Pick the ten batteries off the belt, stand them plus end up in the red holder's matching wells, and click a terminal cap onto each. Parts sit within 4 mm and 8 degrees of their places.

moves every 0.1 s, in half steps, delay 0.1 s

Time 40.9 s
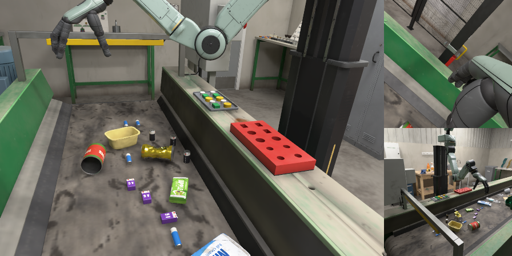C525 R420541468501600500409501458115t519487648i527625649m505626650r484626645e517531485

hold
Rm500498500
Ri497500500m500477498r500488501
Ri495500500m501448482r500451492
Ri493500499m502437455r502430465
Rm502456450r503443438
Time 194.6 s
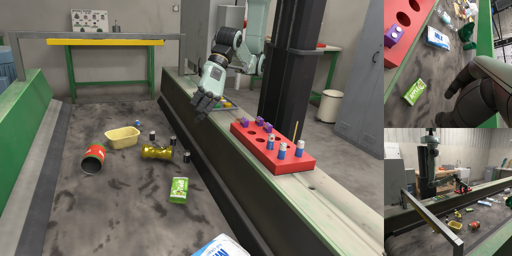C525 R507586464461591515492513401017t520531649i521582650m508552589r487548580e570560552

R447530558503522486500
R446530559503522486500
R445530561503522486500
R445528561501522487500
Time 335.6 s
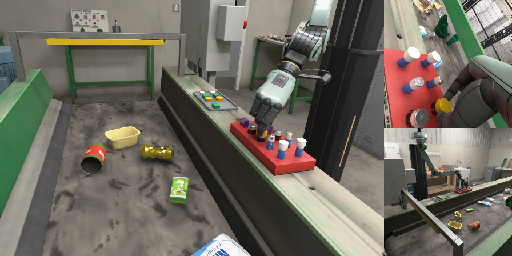C525 R555582431478597511445497416014t519532648i521576650m508554576r487552567e621530529

Rt502515497i502485496
Rt503517496i503484495
Ri503483495
Ri503484495
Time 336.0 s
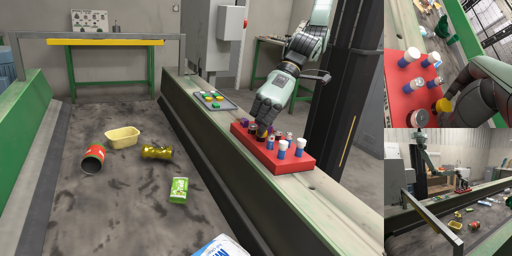C525 R555582431478597511445497416013t519533648i521576650m508554576r487552567e621530529

R501502503t503515497i502486496
R501500503t502514497i501487496
R500498500t502513497
R500494500i502488497
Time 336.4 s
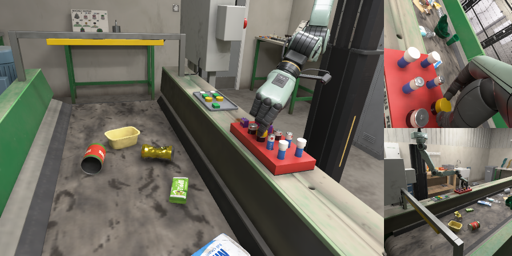C525 R555582431478597511445497416013t519532648i521576650m508554576r487552567e621530529

R502492501t501508498i501492498
Rt501505499i501496499
R500496500m500500502r500499501
Rr500499502
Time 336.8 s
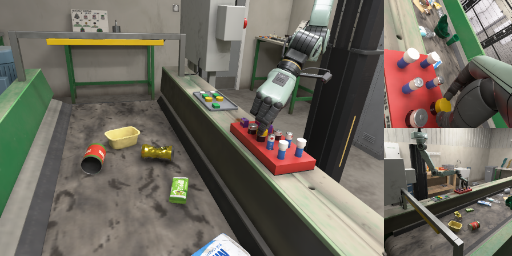C525 R556581431478597511445497416014t520532649i521577650m508554576r487552568e621530529

Ri500494499m500499503
hold
hold
R502502501
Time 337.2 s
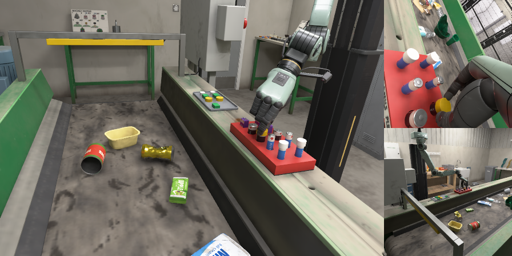C525 R556581431478597511445497416014t520532648i520577651m508553579r487551569e621530529

R502504501t500505499r500499501
R499506502
R499506502t500503499i501496499r500500501
Rt500501500i500499500r500501500
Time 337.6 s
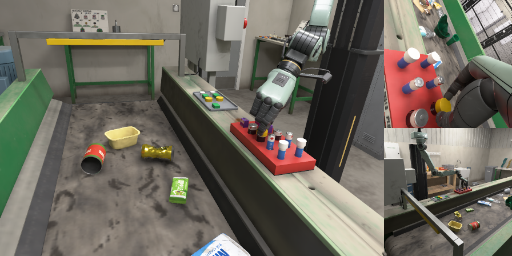C525 R556582431478597511445497416014t520532648i520577651m508553579r487550570e621530529

Rt501500500i500501500r500501499
Rt500499500
Ri500501500
Rt500499500i500501500
Rt500497500i499503500
Rt500494500i499507499m500500502r500499503
Rt500496500i499505499m500501504r500498506
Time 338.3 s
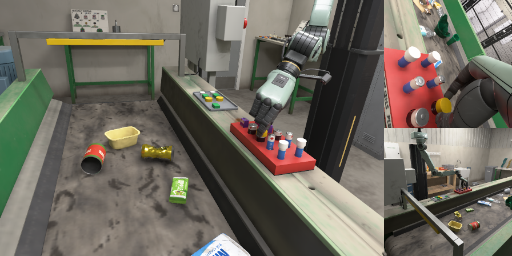C525 R556582432478597511445497416021t520528649i520582651m508553579r487551570e621530529

Rt500499500m500500505r500498507
Rt500501500m499501505r500499506
R498494499m499500503
R498488499t500501500i500499500m500500503r500500502
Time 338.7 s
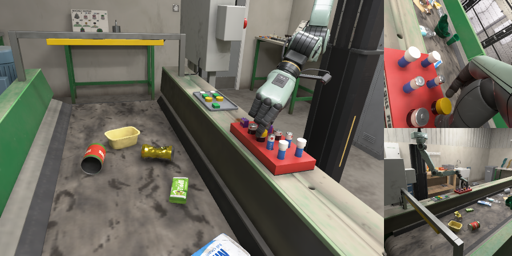C525 R556582432478597511445497416024t520527649i520586650m508553585r487549578e621530529

R500478500
R500470500m500500503r500500501
R502466501
R502466501m500500502
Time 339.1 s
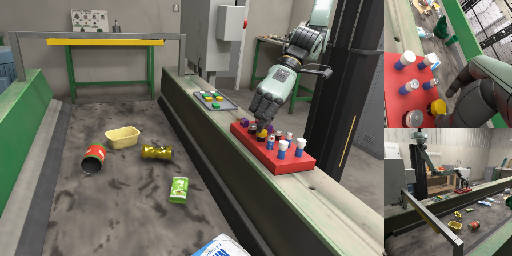C525 R555577431478597511445497416022t520527649i520585650m508553588r487549579e621530529

R502480501
R500494500
hold
hold
R496496507500502500500t500503500i501497500
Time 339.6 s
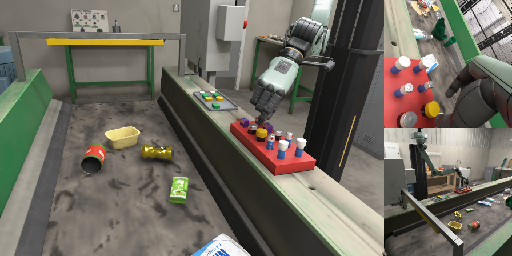C525 R556573432478597511445497416022t520527649i520585650m508553589r487549579e621530529

R491492516499504502500t500501500i500499500
R483488530499508502500t500505499i500495499m500500499r500500499
R476486546500512500500t500502500i500498500m500500501r500500501
R472488562500514500500t500501500i500499500m500500501r500500501
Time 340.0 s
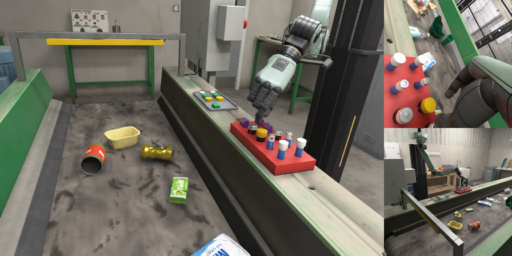C525 R553571436478597511441496419017t520531648i520582650m508553589r487549579e621531532

R467490571500516500500t500504499i500496499m500500499r500500499
R467496575502518501500t500501500i500499500m499500500r500499500
R468502574502518501500t500501500i500498500
R474508575502518501500t500498501i500502501m500500501r500500501
